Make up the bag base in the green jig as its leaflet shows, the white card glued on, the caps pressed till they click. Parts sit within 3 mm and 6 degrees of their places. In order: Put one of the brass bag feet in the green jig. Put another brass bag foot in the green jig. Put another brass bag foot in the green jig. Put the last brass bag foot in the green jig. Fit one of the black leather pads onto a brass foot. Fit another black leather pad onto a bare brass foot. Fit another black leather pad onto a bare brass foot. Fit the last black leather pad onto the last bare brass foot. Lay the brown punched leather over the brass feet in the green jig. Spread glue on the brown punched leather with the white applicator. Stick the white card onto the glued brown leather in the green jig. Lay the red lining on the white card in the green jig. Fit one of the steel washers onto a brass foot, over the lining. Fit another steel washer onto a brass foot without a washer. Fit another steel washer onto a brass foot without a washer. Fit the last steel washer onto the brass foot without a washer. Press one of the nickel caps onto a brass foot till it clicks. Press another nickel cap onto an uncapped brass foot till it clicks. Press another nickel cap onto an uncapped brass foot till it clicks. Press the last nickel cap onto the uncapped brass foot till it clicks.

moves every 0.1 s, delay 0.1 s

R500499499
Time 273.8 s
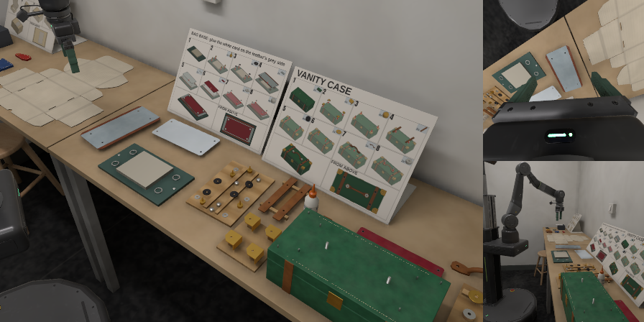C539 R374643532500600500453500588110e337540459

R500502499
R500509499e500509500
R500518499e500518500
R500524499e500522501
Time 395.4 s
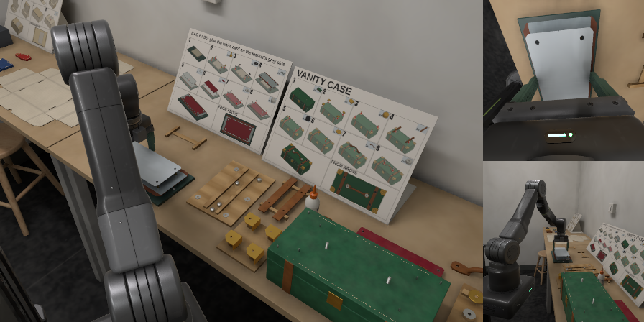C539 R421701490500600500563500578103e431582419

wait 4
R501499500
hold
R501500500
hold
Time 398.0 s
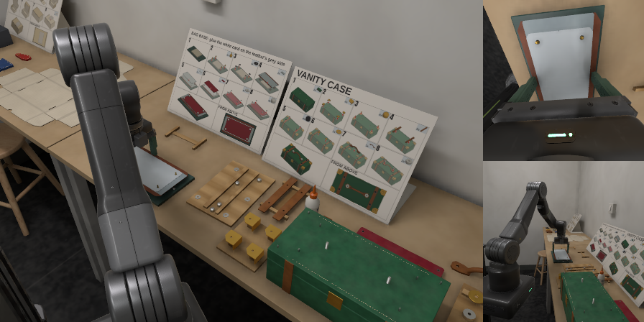C539 R422705490500600500563500577110e430584421

R501492499
R500486499
R500483500
R500486500
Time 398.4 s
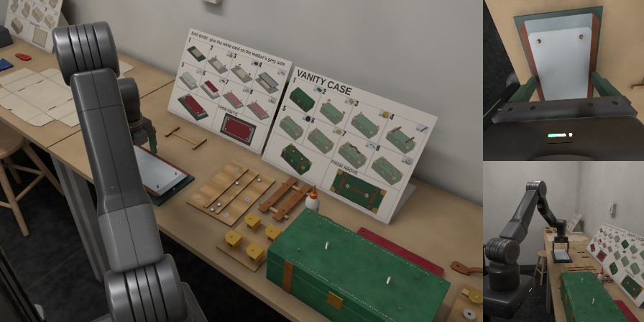C539 R422702490500600500563500577110e431583420

R501493499
hold
hold
hold
R500488500500500501494
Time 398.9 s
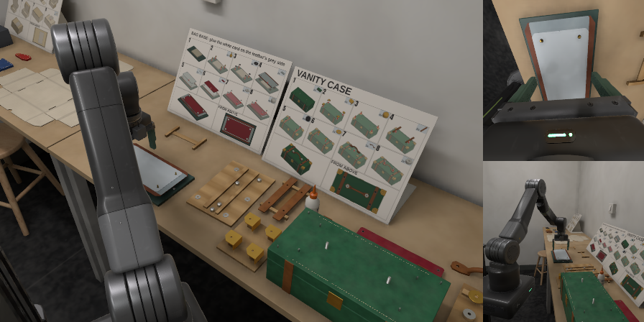C539 R422698490500600500563500577110e431581418

R501475499
R505461497
R512455494500500499504
R525458488
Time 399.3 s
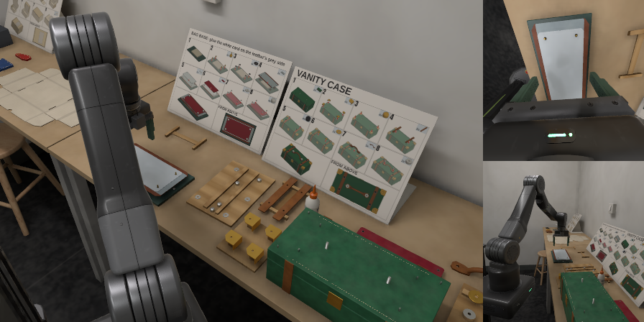C539 R423686489499600500563500578104e433577414

R537468482
R545481478
R549492476
R551498475
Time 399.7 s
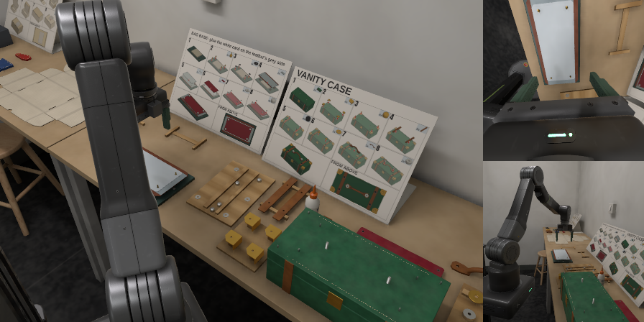C539 R439674481500600500563500577104e442568404

R552500475
R552500474500500500500
R551500475
R551499475
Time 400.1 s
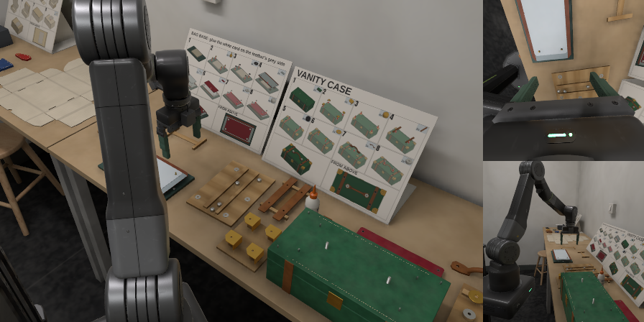C539 R461674471499600500563500578104e452563396

R551499475
R551499474
R551499475
R551500475
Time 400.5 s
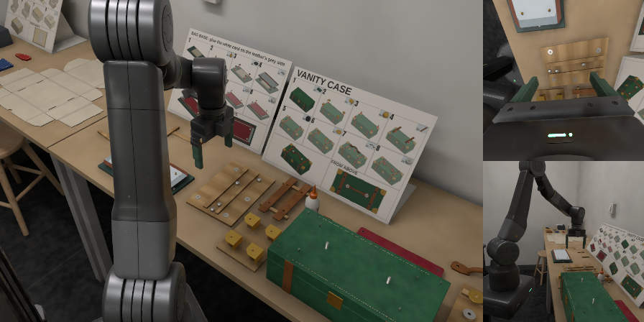C539 R483674460499600500563500578104e460560390

R551500475
R551499475
R551499475
R551500475
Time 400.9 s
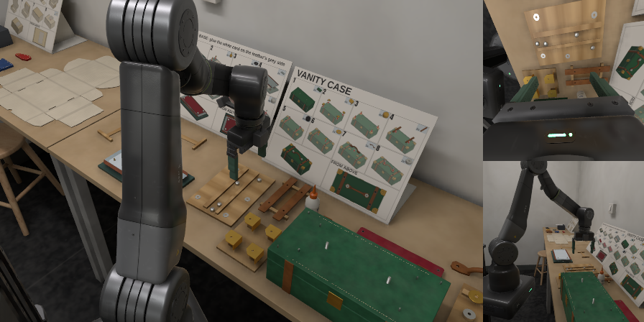C539 R505674449499600500563500578104e468559386

R551500475
R551499475
R551499474
R551499475
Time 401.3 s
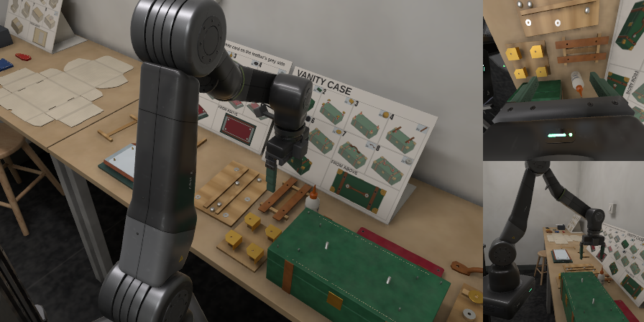C539 R527674439499600500563500578104e477559384

R551500475
R551500475
R551499475
R550499475
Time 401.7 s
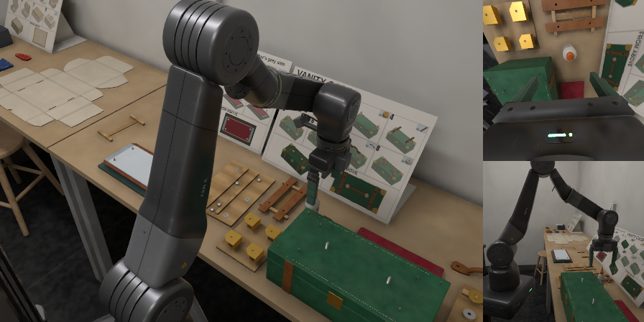C539 R550674428499600500563500578104e487561383

R550500475
R550500475
R550499475
R550500475
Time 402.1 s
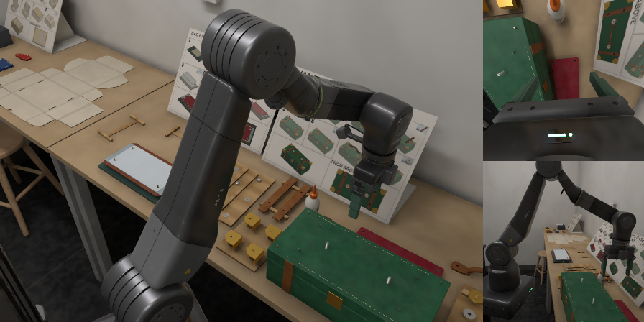C539 R572674417499600500563500578104e500566383

R548504476
R540519480
R528535485
R514546492
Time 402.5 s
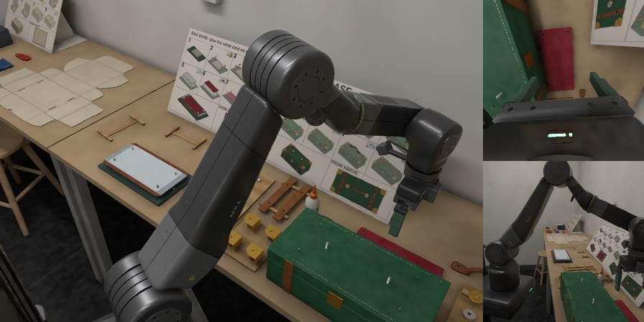C539 R591680408499600500563500578104e514573382

R502547496
R496539497
R495526496
R496513497
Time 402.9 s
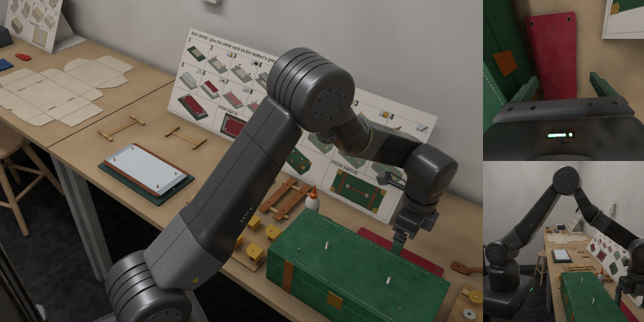C539 R592698406500600500563500578104e523581385

hold
hold
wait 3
R498499499
hold
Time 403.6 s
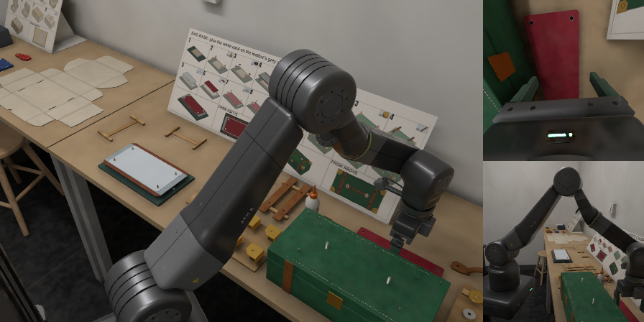C539 R592701405500600500563500578104e524582385

hold
hold
R497505496
R495511492
R496515493
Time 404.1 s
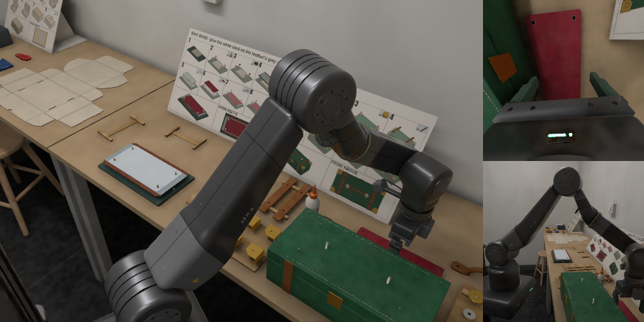C539 R591702404500600500563500578104e524582385

R498515497
R499512500
R499507500
hold
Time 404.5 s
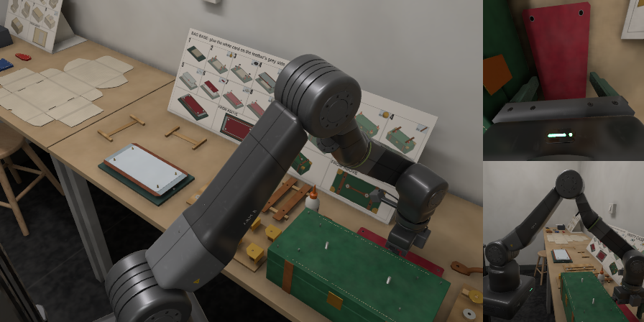C539 R590708403500600500563500578104e526584386

hold
hold
R499499500500500500485
hold
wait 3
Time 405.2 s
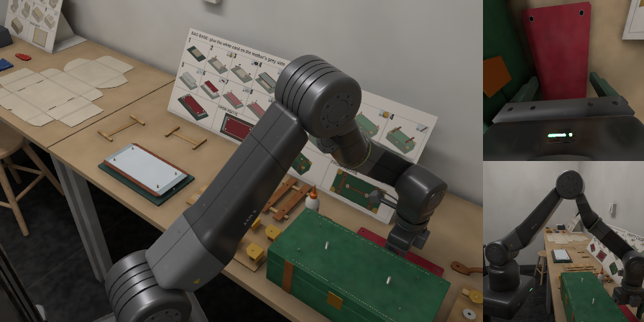C539 R590708403500600500563500578104e526585386

hold
R499494500
R499483500500500500492
R495470504
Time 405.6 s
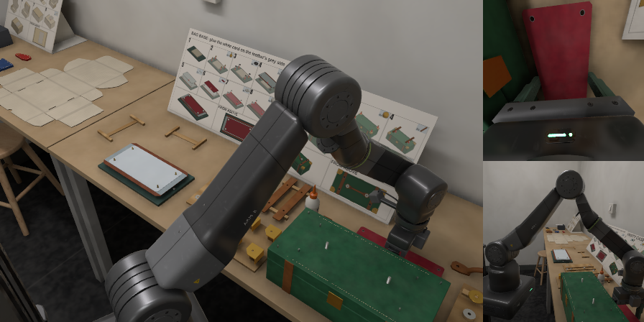C539 R590708403500600500563500578095e526584386

R489458509
R483452514
R479451516
R476452516
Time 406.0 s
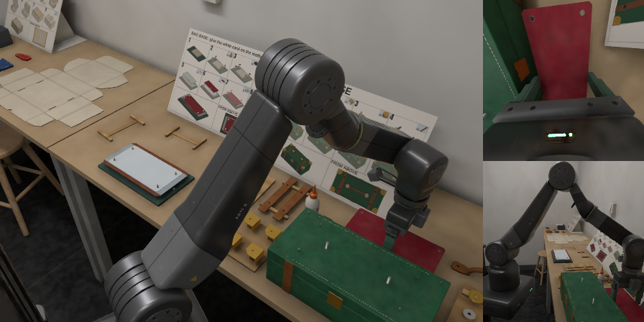C539 R586691407500600500563500578095e516576384

R474452515
R472452514
R470454513
R466457514
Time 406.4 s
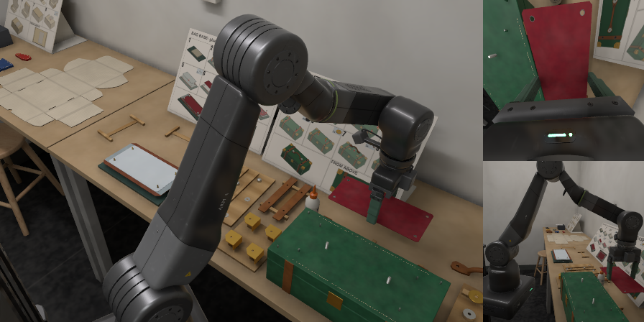C539 R575671414500600500563500578095e502566380

R462462515
R458468518
R455475521
R452482522
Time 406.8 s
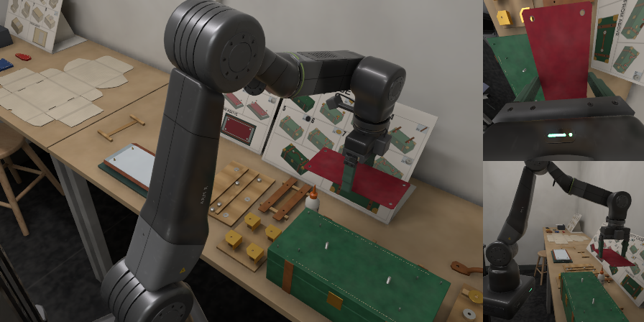C539 R559654421500600500563500578095e487559376

R450489523
R450496524
R450503524
R450508523
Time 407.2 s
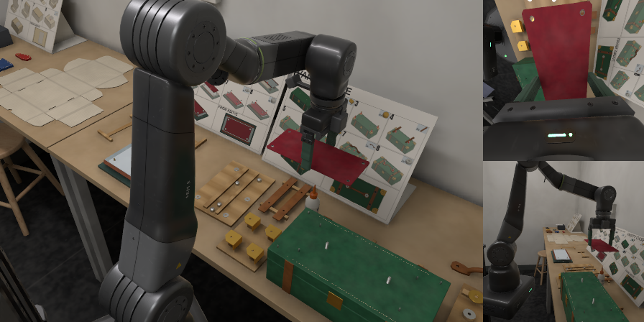C539 R538649431500600500563500578095e476555373

R449511522
R449513520
R449514517
R449515516
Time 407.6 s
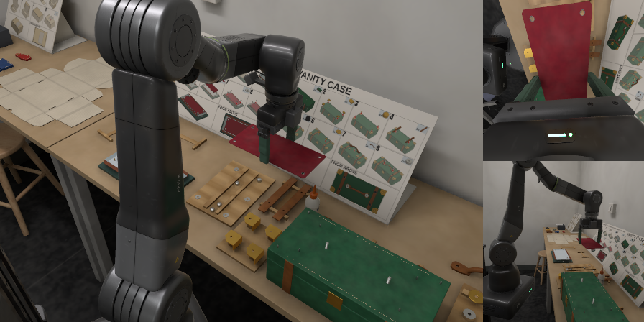C539 R517654441500600499563500577095e469555373

R449515516
R449516517
R450517519
R451517521
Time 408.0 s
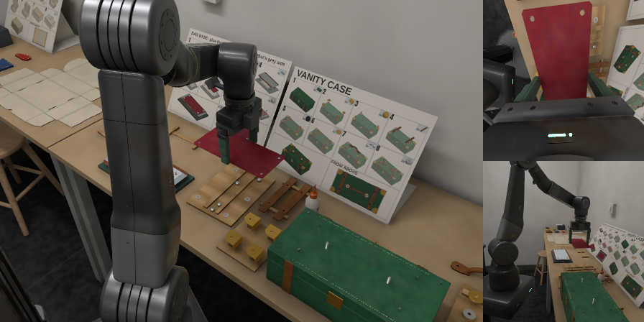C539 R494661448500600499563500577095e463555375

R452518523
R454519525
R456520527
R457521528
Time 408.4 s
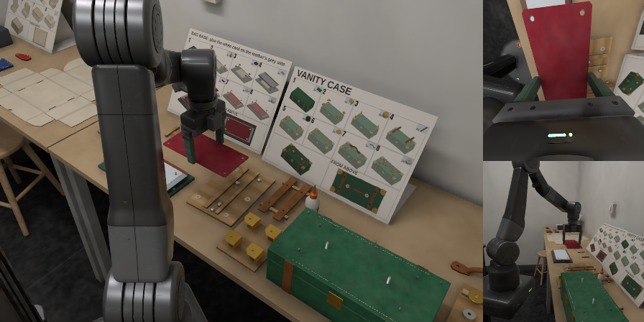C539 R474668458500600499563500578095e457557384

R458522529
R458523530
R459524528
R458525526
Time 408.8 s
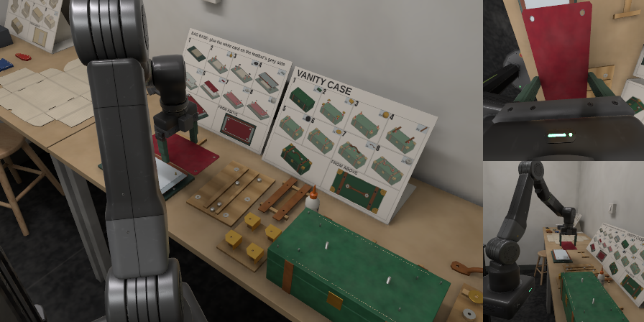C539 R455678471500600499563500578095e450563397

R457526524
R458528521
R460529517
R468527512
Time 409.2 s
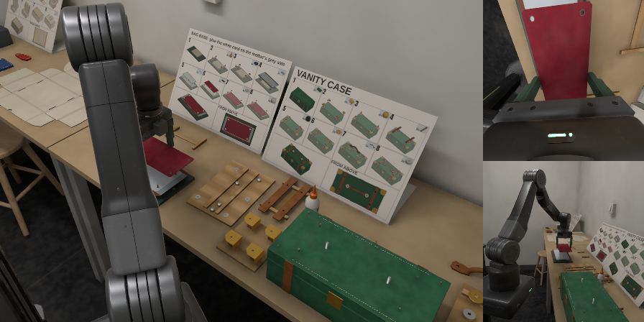C539 R436689481500600499563500578095e440572410

R482525506
R494518502
R499508500
hold
